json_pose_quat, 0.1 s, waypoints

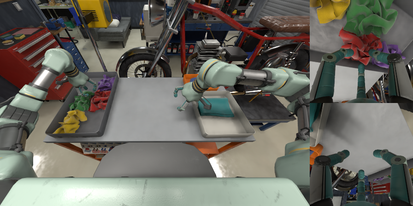R 446 -140 1059, 26 22 -94, -21 96 17, 67, tips 0 -41 147, 36 20 147, -36 21 147. L 566 420 1019, 16 4 -99, 58 81 12, 43, tips 0 29 146, 26 -15 146, -25 -15 146. Base. Head 0 52. Camera 101 1 1488, 61 0 -79, 0 -100 0
{"right": {"position": [0.446, -0.140, 1.059], "rotation": [0.141, -0.091, 0.981, 0.101], "gripper": 0.067, "thumb": [0.000, -0.041, 0.147], "index": [0.036, 0.020, 0.147], "middle": [-0.036, 0.021, 0.147]}, "left": {"position": [0.566, 0.420, 1.019], "rotation": [0.070, 0.309, 0.948, 0.042], "gripper": 0.043, "thumb": [0.000, 0.029, 0.146], "index": [0.026, -0.015, 0.146], "middle": [-0.025, -0.015, 0.146]}, "base": [0.000, 0.000, 0.000], "head": [0.000, 0.907]}

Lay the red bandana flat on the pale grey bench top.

{"right": {"rotation": [0.141, -0.092, 0.981, 0.097], "middle": [-0.036, 0.021, 0.146]}, "left": {"position": [0.584, 0.428, 1.014], "rotation": [0.080, 0.365, 0.926, 0.057], "gripper": 0.042}, "head": [-0.001, 0.907]}
